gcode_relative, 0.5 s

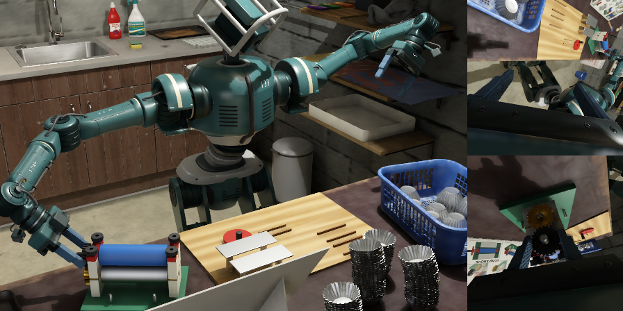R 406 -565 109, 27 64 -71, -90 44 6, 48. L 264 420 346, 10 -61 -79, -2 -79 61, 110. Base. Camera 1522 -715 851, -82 39 -42, 43 90 0

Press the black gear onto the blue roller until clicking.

T1 G91 G1 X-0.1 Y0.1 Z-0.1 A0.0 B0.0 C0.0 S98.4
